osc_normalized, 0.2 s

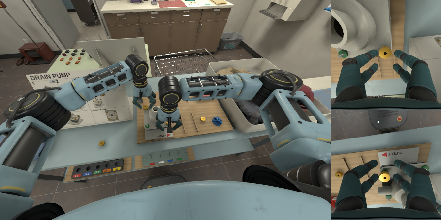R 363 -60 121, 0 0 -100, 12 99 0, 33, tips 19 -25 131, 19 25 131, -19 25 131, -19 -25 131. L 506 37 121, -1 0 -100, 12 99 0, 34, tips 18 25 131, 19 -25 131, -19 -25 131, -19 25 131. Base. Head -9 54. Camera 126 -11 580, 57 -9 -82, -15 -99 0

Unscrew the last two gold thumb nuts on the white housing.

[0.006, -0.014, -0.007, 0.000, 0.001, 0.011, 0.72, 0.000, 0.070, 0.000, 0.000, -0.074, -0.002, 0.000, -0.071, 0.000, 0.000, 0.075, 0.000, -0.006, -0.007, -0.003, -0.002, -0.012, 0.009, 0.72, 0.000, -0.075, 0.000, 0.000, 0.070, 0.002, 0.000, 0.076, 0.000, 0.000, -0.074, 0.003, 0.000, 0.000, 0.000, 0.000, 0.000]
